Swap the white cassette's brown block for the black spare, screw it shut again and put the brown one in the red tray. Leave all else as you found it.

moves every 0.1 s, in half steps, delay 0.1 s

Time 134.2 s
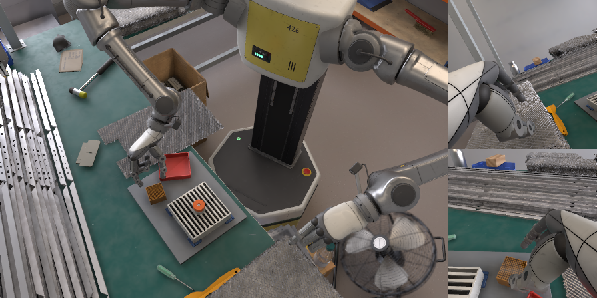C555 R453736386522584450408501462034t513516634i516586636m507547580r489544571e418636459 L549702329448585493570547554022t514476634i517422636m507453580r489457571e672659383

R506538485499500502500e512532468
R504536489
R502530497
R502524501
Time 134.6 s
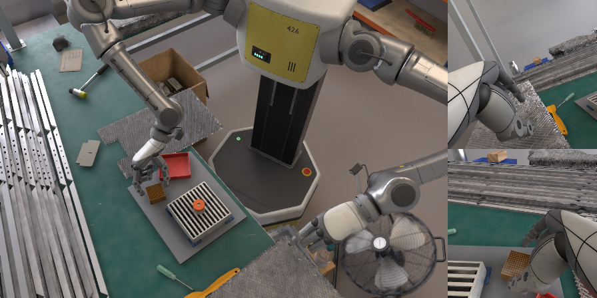C555 R454744383521584450408500461037t513514634i516588635m507547580r489544571e419642454 L549702328448585493570547554022t514476634i517422636m507453580r489457571e672659383

R499520502
R499512502
hold
hold
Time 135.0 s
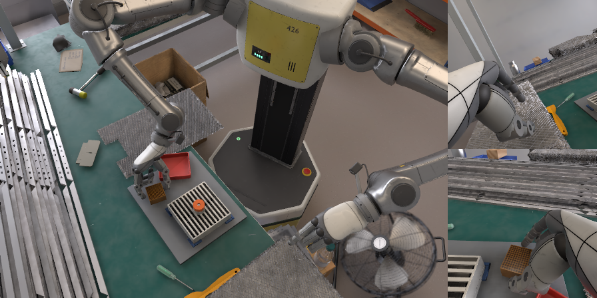C555 R454747383521584450408500462037t513514634i516588635m507547580r489544571e419644453 L549702328448585493570547554022t514476634i517422636m507453580r489457571e672659383

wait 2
Rt500502500i500498500
Rt501505500i500495500
Ri500495500
Ri500495500
Rt500502500i500495500
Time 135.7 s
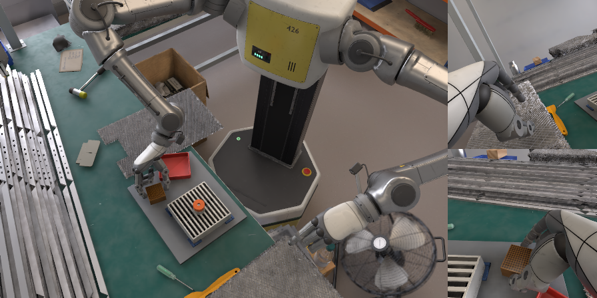C555 R454747383521584450408500462030t513518634i516582636m507547580r489544571e419644453 L549702328448585493570547554022t514476634i517422636m507453580r489457571e672659383

Rt500502500i500499500
Ri500496499
Rt500508499i501491499m500500497r500500498
R500496504t500512498i501487498r500500497
R500484504t500512498m500500496r500500497
